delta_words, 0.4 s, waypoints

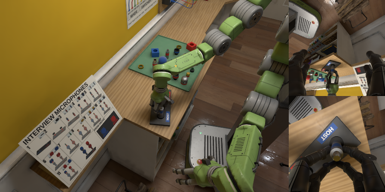R 80 875 668, 0 100 0, -76 0 -65, 18, tips 19 -17 146, 18 17 146, -18 4 146, -18 -6 146. L 193 765 295, -18 87 47, -94 0 -35, 126, tips 18 74 147, 18 -74 147, -18 -74 147, -18 74 147. Base. Camera 946, 0 76 65, 100 0 0

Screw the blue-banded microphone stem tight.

R right 6 down 2 away 3 cw 18 close 15t500518492i499475489m500475485r500524486 L right 0 B500500500
